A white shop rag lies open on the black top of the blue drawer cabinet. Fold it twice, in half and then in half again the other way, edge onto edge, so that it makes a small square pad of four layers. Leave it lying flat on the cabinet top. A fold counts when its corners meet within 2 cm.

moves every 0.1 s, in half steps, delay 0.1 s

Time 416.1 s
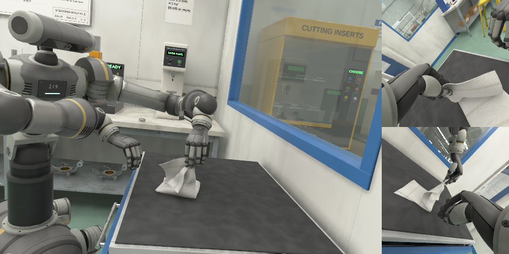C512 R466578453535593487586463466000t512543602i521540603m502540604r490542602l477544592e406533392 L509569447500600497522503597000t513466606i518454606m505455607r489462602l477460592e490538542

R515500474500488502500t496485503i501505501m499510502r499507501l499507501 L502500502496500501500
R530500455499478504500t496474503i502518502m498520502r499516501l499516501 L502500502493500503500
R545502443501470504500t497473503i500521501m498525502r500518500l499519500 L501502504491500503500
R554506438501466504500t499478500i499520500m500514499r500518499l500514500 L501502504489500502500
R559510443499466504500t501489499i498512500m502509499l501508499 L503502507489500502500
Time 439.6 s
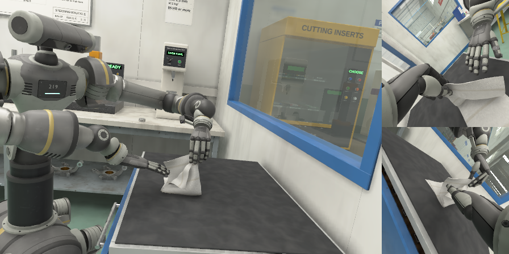C512 R474588442523597508584476549025t547587563i523621581m504629585r485622582l466603572e386532377 L511568455499597475512525596000t513466606i518454606m505455607r489462602l477460592e485537558

R515496470502486502500e534390524 L491496494501498494500
R520500491502490500500e564364560 L492496497501498494500
R514502492502494500500e582348600 L496498497
R508494469500496502500e561374600 L498500498500500498500
R502490464499494504500e525440553 L496498497500498498500
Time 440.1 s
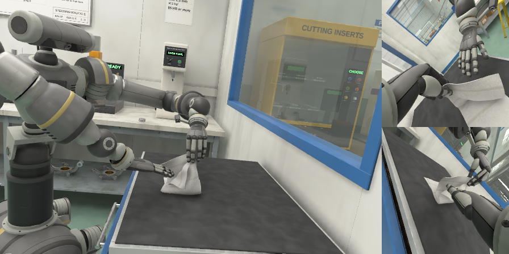C512 R478588436522597512577475558025t547587563i523621581m504629585r485622582l466603572e399500389 L510567453504597476512524596000t513466606i518454606m505455607r489462602l477460592e485537558

R502494476500494502500e506490511 L493496495501498496500
R507500483500494502500e501506496
R509500483500494502500e501508496 L498500498500500498500
R512498480500492502500e501510496 L494498499501498496500
R523494463500486502500e505520495 L489494494501498492500
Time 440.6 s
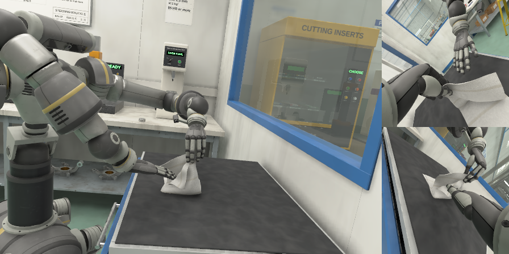C512 R480586429519597513574477563025t547587563i523621581m504629585r485622582l466603572e402493396 L509567453507597476511523597000t513466606i518454606m505455607r489462602l477460592e485536558

R533494449502482502500e511532496 L489496492501496492500
R540496444501480504500e518540501 L490496490499496492500
R540494446499482504500e521544506 L489492492499496492500
R535492453500484502500e523546508 L489494494501498492500
R529494461500486502500e521544510 L493496495501498494500
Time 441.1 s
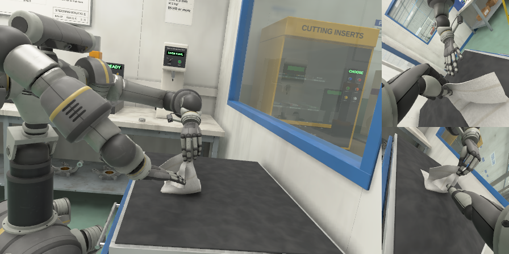C512 R488584416514598516564479574025t547587563i523621581m504629585r485622582l466603572e406502396 L506565451515596477510522597000t513466606i518454606m505455607r489462602l477460592e485536558

R521498473500492502500 L494500497501498496500
R513498486500496500500
R505498495
hold
hold
